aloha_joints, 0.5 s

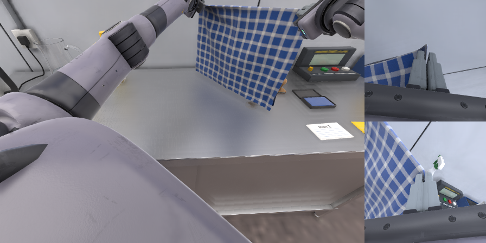R joints 108 -14 -105 35 -116 21 3, 704 147 342, 84 51 -16, 44 -50 75, 3. L joints 96 33 -67 24 -138 24 83, 772 545 335, 92 36 -13, 29 -44 85, 6. Torso joints 384. Head 42 43. Camera 120 56 414, 54 49 -68, 67 -74 0
[1.670, 0.574, -1.167, 0.412, -2.400, 0.426, 1.457, 0.07, 1.887, -0.245, -1.830, 0.612, -2.028, 0.360, 0.059, 0.03, 0.384, 0.734, 0.750]

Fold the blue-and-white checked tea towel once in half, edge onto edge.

[1.635, 0.648, -1.161, 0.542, -2.398, 0.484, 1.494, 0.00, 1.818, -0.207, -1.639, 0.694, -2.206, 0.471, 0.036, 0.06, 0.384, 0.735, 0.748]
